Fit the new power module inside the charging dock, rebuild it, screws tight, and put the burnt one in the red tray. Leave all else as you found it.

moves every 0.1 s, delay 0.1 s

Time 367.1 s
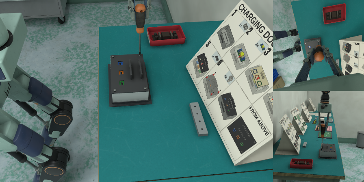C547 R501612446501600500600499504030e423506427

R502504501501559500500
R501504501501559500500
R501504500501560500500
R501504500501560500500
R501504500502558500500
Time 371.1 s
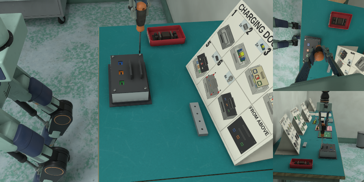C547 R501611446500600500573500569031e422506425

R499505499500466500500
R500509500
R500507500
hold
hold
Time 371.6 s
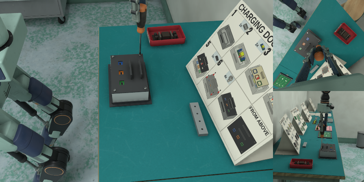C547 R501612445501600500549500587031e423506424

hold
R500504501501525500500
R500504502501549500500
R501504502501558500500
R501504502501559500500
R501504502501560500500
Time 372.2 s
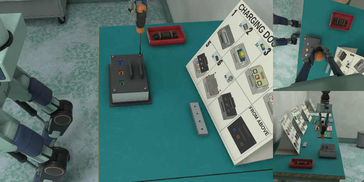C547 R501612446501600500593499536031e423506427

R502504501501560500500
R502504501501559500500
R502504501501558500500
R501504501501552500500
R501504500501546500500
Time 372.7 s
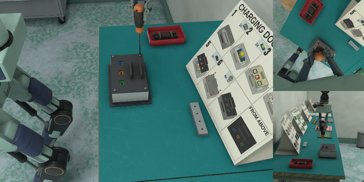C547 R502612446500600499575499434030e423507432

R500504500501542500500e500501509
R500504500501542500500e499501509
R500504500501542500500e500501508
R500504500501541500500
R500504500501531500500
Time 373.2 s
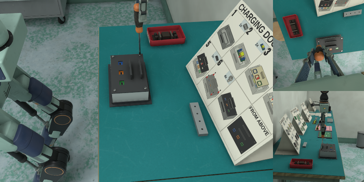C547 R503612445500600499508499400030e422507436

R500504501501522500500
R500504500501517500500
R501500500500500500500
hold
hold
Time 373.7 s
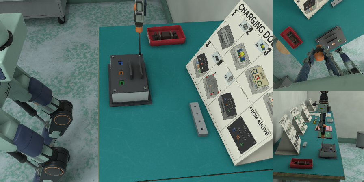C547 R503612445500600499486499401031e422507436

R500500500
hold
hold
R500496500
R500490500
R500485500500494500500
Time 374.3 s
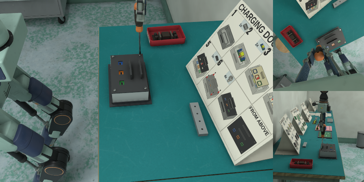C547 R503610445500600499486499401031e422507436

R501484501500486500500
R503482503500472499500
R503479505500458498500
R502484507499450496500
R501494509498447493500
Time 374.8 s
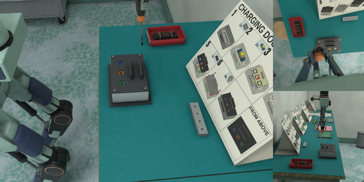C547 R504601447505600500546498411031e418504432

R501501510496446492500
R501502509494445492500
R500503509492445492500
R500503508491445492500
R501504509489445492500
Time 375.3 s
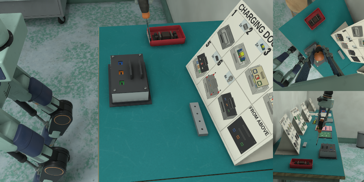C547 R504602452520598501598480497031e411501429

R502505508488446491500
R501505507486447491500
R501505507484446491500
R503505507482447491500
R504506507481449491500
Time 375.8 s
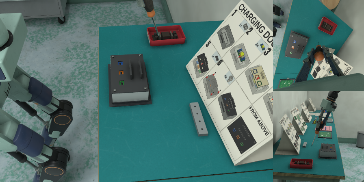C547 R505605456535594503547480586031e407500427

R506512508482455492500
R509520509485465493500
R512531510490477496500
R514539510495490498500
R512540508
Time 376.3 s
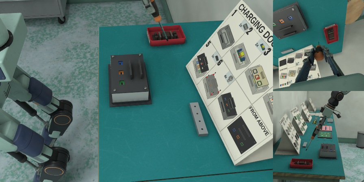C547 R511619461543590503492500600031e416503430

R507535505
R500528502e513508514
R493525501e507506514
R484523500500500500500e502503512
R476527499500500503500e500502511
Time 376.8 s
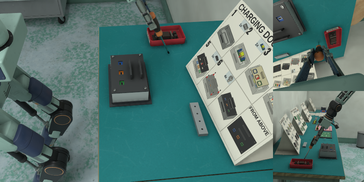C547 R509633463545589504492500600031e422507437

R474534498500500506500
R477538499499500508500
R481538498499500509500
R480533498500501509500
R483531498500501509500
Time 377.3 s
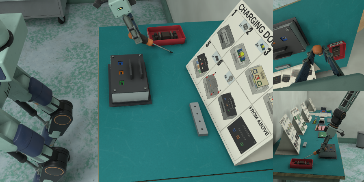C547 R496650462535594503492500600031e427511442

R488530499499500509500
R492525499499500508500
R494520499499500507500
R497513499500500505500
R497510500500500504500
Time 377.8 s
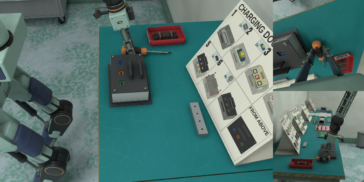C547 R492662462523597502492500600031e437517440

R499505500
hold
R499503500
hold
R500500500500500500500
hold
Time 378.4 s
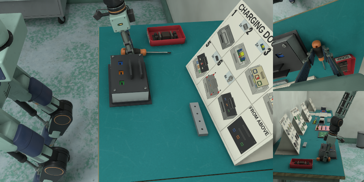C547 R492663462523597502492500600031e438518440

hold
hold
hold
R500500500500500500520
hold
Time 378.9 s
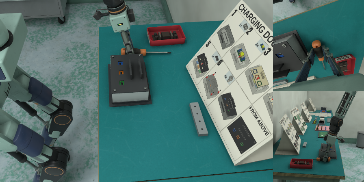C547 R492663462523597502492500600031e438518440

hold
hold
hold
hold
R500498500500500501500
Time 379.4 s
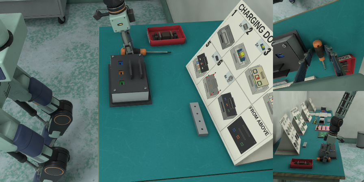C547 R492663462523597502492500600051e438518440

R498494500
R497486500500500501500
R495475500
R496465499
R497459499
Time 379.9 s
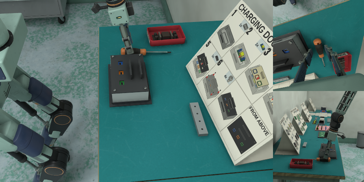C547 R490652462522598502492500600051e432512434

R497455500
R497454500
R498460500
R499472500
R500485500
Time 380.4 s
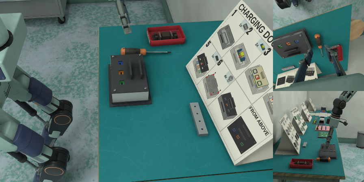C547 R489630461522598502492500600051e417504427

hold
hold
hold
hold
R500500500
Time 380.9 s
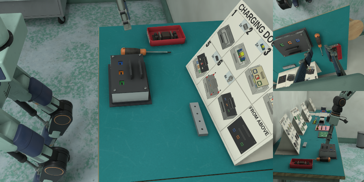C547 R489629461521598502492500600051e416503426

hold
hold
hold
hold
hold
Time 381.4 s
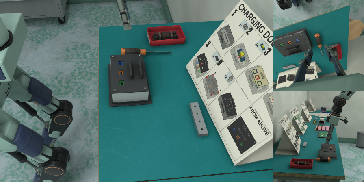C547 R489629461521598502492500600051e416503426

done
